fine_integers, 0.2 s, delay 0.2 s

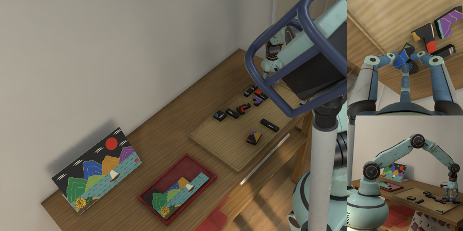R 469 -352 52, 0 0 -100, 89 46 0, 25, tips 0 -24 147, 18 11 146, -14 10 147. Base. Camera -226 748 1221, 56 -40 -73, -69 -71 -13
46904,-35243,5239,16258,26862,17,2544,0,-2386,14707,1774,1115,14559,-1438,970,14659,0,0,0

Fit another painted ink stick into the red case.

46869,-25045,6934,17066,26419,-54,1054,0,-1953,14526,1743,963,14536,-1208,645,14530,-7,-15,1
